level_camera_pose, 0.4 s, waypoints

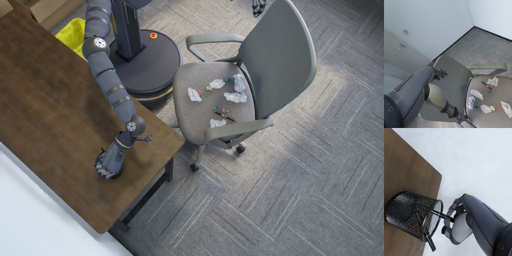R -268 1071 296, -81 58 -4, 9 5 -99, 2, tips 18 34 107, 19 56 108, 7 44 67, -10 41 60, -21 41 54. L 260 832 874, 0 100 0, -78 0 63, 96, tips 15 12 123, 21 -106 124, 4 -106 125, -13 -107 122, -28 -104 102. Camera 1927, 7 92 40, 100 -7 0
R433768324419558496509505401002t500500500i500500500m500500500r500500500l500500500 L565708468500600500422500563096t500500500i500500500m500500500r500500500l500500500

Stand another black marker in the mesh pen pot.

R433769324419558496509505401000t500503498i501497498
